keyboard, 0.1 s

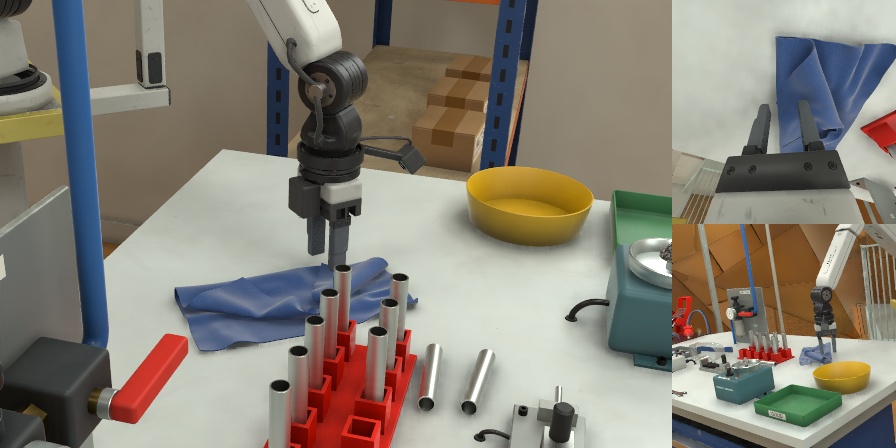R 9 445 857, 0 100 0, 54 0 -84, 32. Camera 1374, 2 43 90, 100 -4 0

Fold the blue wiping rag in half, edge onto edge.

> f3 i1 j1
